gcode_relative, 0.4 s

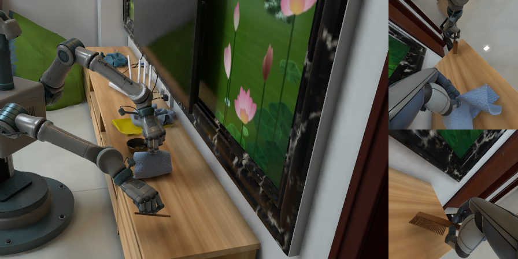R 823 -204 448, 30 -5 -95, 95 -10 31, 0, tips 18 36 104, 19 58 105, 7 32 70, -8 29 64, -17 30 57. L 655 103 481, 8 11 -99, -77 63 1, 1, tips 15 -38 123, 23 -53 120, 7 -54 124, -8 -29 64, -17 -31 56. Camera 1298 -1118 1256, -33 84 -44, 91 40 8

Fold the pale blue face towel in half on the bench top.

T2 G91 G1 X29.5 Y-23.3 Z-38.2 A0.0 B0.0 C0.0 S0.0
